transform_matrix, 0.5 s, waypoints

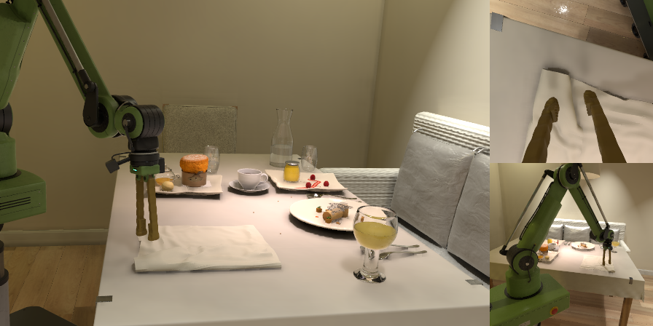R 32 -687 70, -3 -11 -99, 29 95 -11, 41. Camera -790 -1472 499, 82 53 -22, 55 -83 6
matrix: -0.958 0.285 -0.035 0.032 0.287 0.952 -0.109 -0.687 0.002 -0.115 -0.993 0.070; gripper: 0.041

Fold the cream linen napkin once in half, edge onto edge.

matrix: -0.949 0.315 -0.008 0.023 0.315 0.949 -0.012 -0.700 0.004 -0.013 -1.000 0.046; gripper: 0.037
